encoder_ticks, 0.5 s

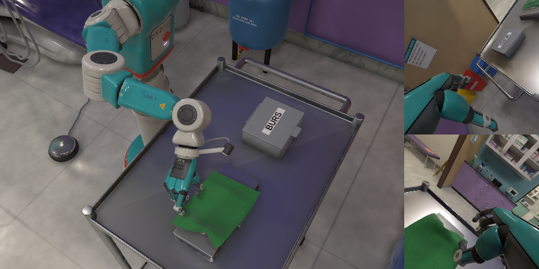R joints 125 50 -120 63 58 -79 107, 473 -398 905, 32 -18 -93, 5 -98 20, 22, tips 10 9 73, 10 53 73, 4 29 49, -6 26 43, -14 26 39. L joints 142 38 -77 113 100 -104 77, 300 71 1034, 0 0 -100, -100 0 0, 63, tips 10 8 81, 14 -69 82, 3 -70 83, -8 -70 80, -19 -69 68. Torso joints 211. Camera 672 -620 1524, -35 48 -81, 84 55 -4
3465,2612,679,2764,2704,1153,3263,22,10,9,73,10,53,73,4,29,49,-6,26,43,-14,26,39,3660,2478,1177,3333,3190,868,2922,63,10,8,81,14,-69,82,3,-70,83,-8,-70,80,-19,-69,68,211

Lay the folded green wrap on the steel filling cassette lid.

3595,2694,705,3026,2694,958,3316,22,10,9,72,10,53,73,4,29,48,-6,26,44,-14,25,39,3659,2478,1176,3333,3189,869,2921,63,10,8,81,14,-69,82,3,-70,83,-8,-70,80,-19,-69,68,211
